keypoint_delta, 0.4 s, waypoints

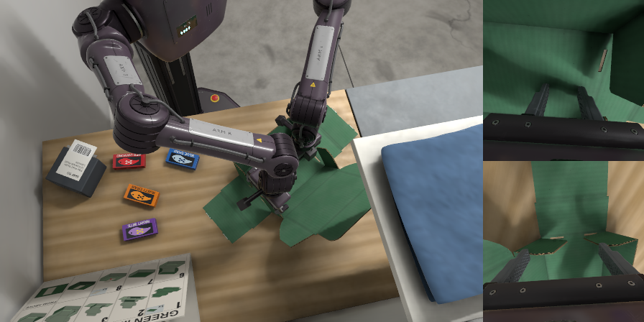R 71 959 236, -6 100 7, -65 -9 75, 110. L 192 1038 369, 8 99 -9, 76 0 65, 45. Base. Camera 1054, 1 94 33, 100 -1 0

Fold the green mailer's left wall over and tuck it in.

R479503523501500499501501499 L500508500504500503497501497 B500500500
